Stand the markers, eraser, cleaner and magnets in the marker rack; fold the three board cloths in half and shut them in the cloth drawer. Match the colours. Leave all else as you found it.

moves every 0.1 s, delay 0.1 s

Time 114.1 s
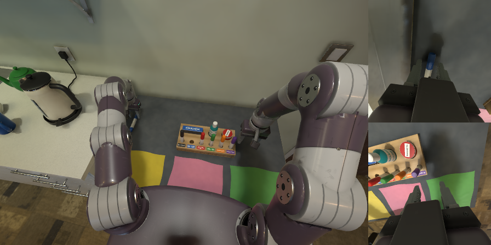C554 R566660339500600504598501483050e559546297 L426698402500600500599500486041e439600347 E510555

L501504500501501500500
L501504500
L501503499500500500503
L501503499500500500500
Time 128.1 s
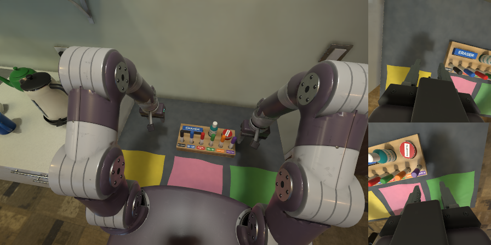C554 R566661339499600504598501483050e559546298 L467658366503597524600499491047e461547309 E510555

L491502496488498502504
L494501497491498501500
L496500498495499501500
hold
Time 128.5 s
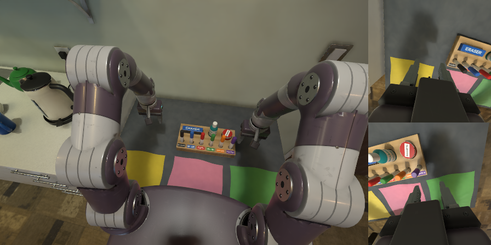C554 R566661339499600504598501483050e559546298 L464659365501600508600500494051e461549314 E510555

L500500499500500500500
hold
hold
E494501
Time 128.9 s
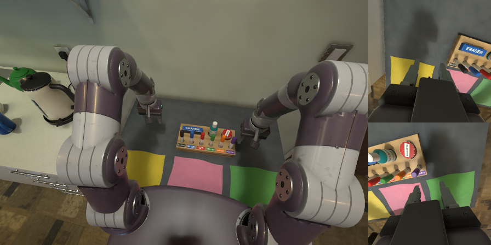C554 R566661339499600504598501483050e559546298 L464659365500600507600500494051e460550315 E510555

E477503
E450506
E419509
E390513
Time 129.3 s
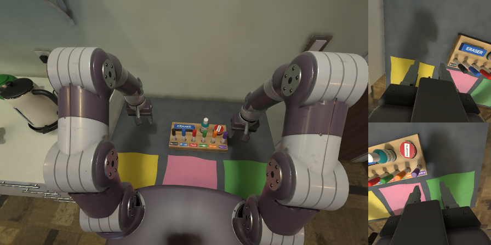C555 R553661347499600503600501495050e551546305 L448659360500600507600500506051e451549310 E503556

E365516
E347518
E337519
E335519
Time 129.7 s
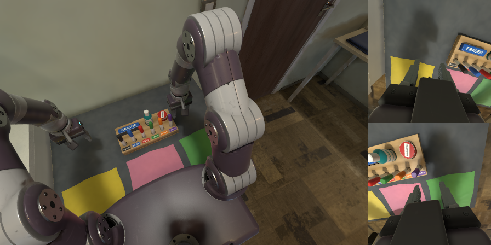C559 R482659358497600502587501550050e503545322 L387658313496600506580500560051e417548272 E470559

E341519
E354517
E375515
E402511
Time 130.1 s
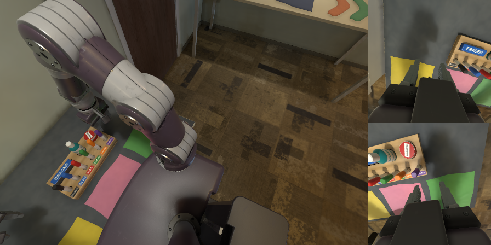C564 R409658322496600500537501593050e448543307 L363656227493600502526500597051e412547214 E431564

E434508
hold
hold
hold
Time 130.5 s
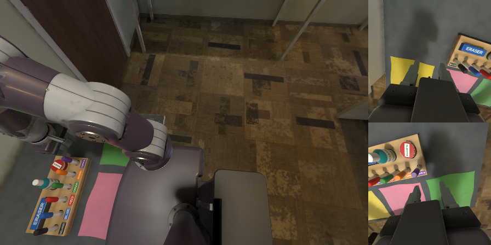C565 R388658294496600499509501600050e430543290 L371656189493600500497500600051e421547190 E415566

hold
hold
hold
hold
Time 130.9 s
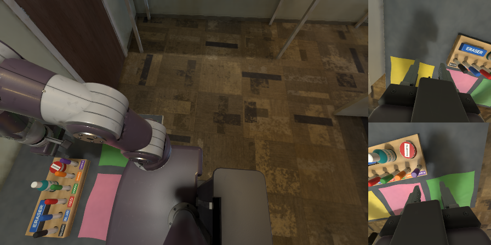C566 R388658292496600499508501600050e429543289 L371656188493600500496500600051e422547190 E414566

E505499
E522497
E550493
E581489
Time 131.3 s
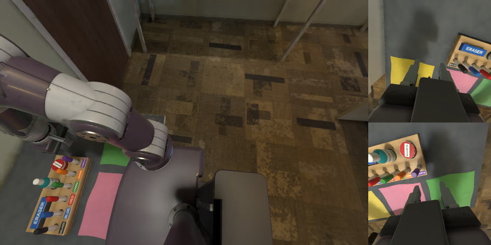C565 R390658298496600499513501599050e432543293 L369656194493600500501500600051e420547193 E417566

E611485
E636482
E652479
E661478
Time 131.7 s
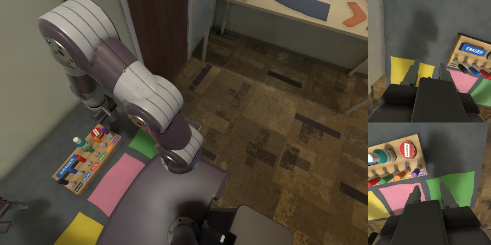C562 R430659339497600501556501583050e465544316 L364657257493600503547500588051e409548233 E444562

E659479
E648480
E629483
E602486
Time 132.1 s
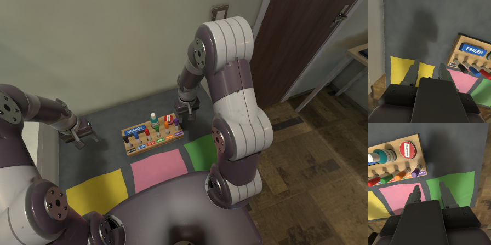C556 R510660358498600503596501530050e523545319 L407658335497600507591500540051e427549288 E482557

E569491
hold
hold
hold
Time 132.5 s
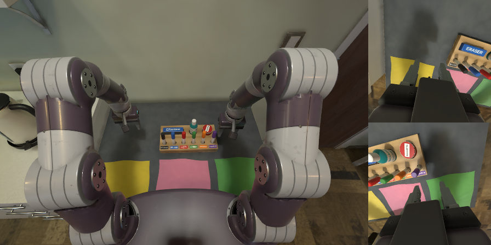C554 R546661349499600503600501500050e547546307 L441659357499600507599500512051e447550307 E499554

hold
hold
hold
hold
